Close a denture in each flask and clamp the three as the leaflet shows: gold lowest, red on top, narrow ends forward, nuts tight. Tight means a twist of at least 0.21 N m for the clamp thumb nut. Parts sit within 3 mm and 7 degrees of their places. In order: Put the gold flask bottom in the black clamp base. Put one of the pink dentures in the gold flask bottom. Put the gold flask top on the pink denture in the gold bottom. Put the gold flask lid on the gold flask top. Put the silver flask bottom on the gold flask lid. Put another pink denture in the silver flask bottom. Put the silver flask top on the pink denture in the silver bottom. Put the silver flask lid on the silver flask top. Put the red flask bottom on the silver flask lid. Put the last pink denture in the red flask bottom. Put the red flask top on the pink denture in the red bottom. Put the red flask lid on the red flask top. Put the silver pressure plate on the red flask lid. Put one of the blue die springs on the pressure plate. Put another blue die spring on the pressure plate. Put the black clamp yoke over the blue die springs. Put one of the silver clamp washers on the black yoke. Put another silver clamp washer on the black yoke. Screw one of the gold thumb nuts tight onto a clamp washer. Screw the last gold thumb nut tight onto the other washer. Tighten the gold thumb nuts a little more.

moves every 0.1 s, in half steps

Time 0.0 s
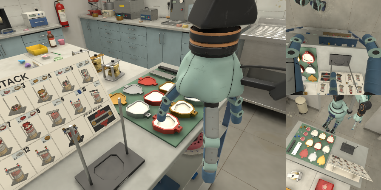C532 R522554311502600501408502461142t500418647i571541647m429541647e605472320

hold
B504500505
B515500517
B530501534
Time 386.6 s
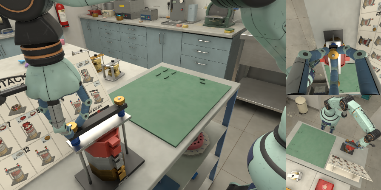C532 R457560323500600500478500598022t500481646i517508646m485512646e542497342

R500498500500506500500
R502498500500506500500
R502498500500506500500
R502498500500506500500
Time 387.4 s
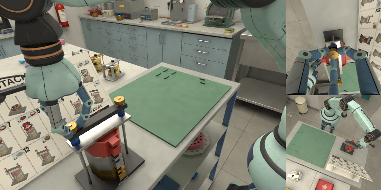C532 R457560323500600500484500599022t500480646i516509646m484511646e542497342

R502498500500506500500
R502498500500506500500
R502498500500508500500
R502500500500508500500
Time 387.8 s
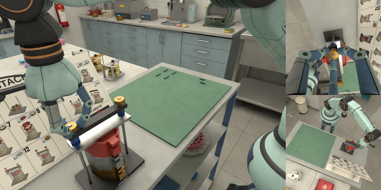C532 R457560323500600500488500599023t500480646i516510646m483510646e542497342

R502500500500510500500
R502498500500512500500
R502498502500514500500t501517491i475492486m521495490
R503498506500514498500t501515492i476488485m513511499
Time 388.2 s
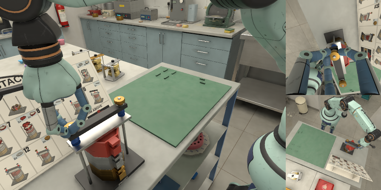C532 R457560322499600500495500600018t500485644i515513646m489488636e542497342

R505500509500510498500t501514493i476484484m507516505
R505500509t501514493i477484485m508518505
Rt501514492i478484485m509519504
Rt501514492i477482484m509521504
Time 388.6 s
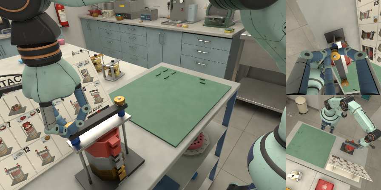C532 R457560322500600499500501600017t500486644i516512646m490489638e542497342

Rt501511494i481483487m507524505
Rt501507496i485484490m504524506
Rt501505498i489486492m502523507
Rt501502499i491488494m500523507
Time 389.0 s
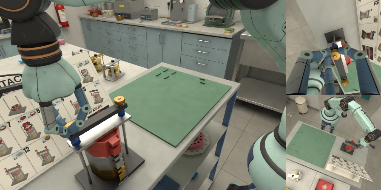C532 R457559322500600499500501600018t500485645i518510647m490489638e542497342

R503500508t501501499i492491495m499523507
R503498508t500500499i493493496m498522507
R503494508i493495496m497522507
R503490508t500499500i494495497m497521507
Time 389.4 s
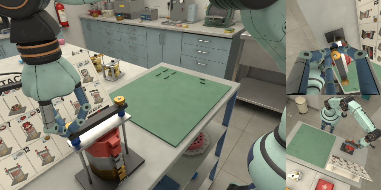C532 R457559322500600499500501600018t500484644i520508647m488492640e542497342

R503486508i493499498m498516506
R503484510i493500498
R501484508t500499501m503509501
R498504498t500500501i496500499m503502500
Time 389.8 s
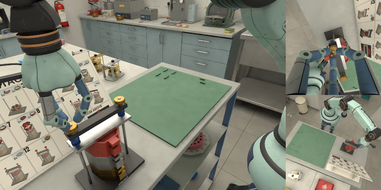C532 R458556323500600500500501600016t500483645i513507645m486507645e542497342

Rm502500499
R500506498t500501500
Rt500502500i499499500
hold
hold
Ri499500500m501499500
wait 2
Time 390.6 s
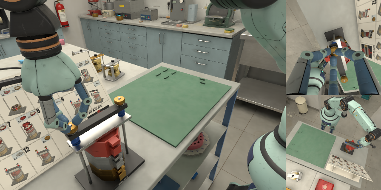C532 R458557322500600500500500600012t500485645i512507645m488507644e542497342

Ri499500500
R500498500500490500500t500499500i500501500m499501501
R502494500500480500500t500494501i505503502m494503502
R502490500500478500500t500489501i510506502m490506502
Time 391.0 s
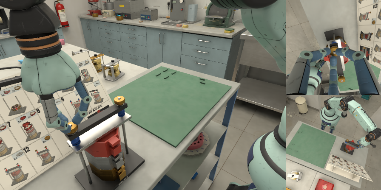C532 R458556322500600500490500600018t500482646i514508645m486508645e542497342

R500490502500478500500t500489501i511506502m489506502
R500490502500476500500
R500490502500476500500
R500490500500478500500
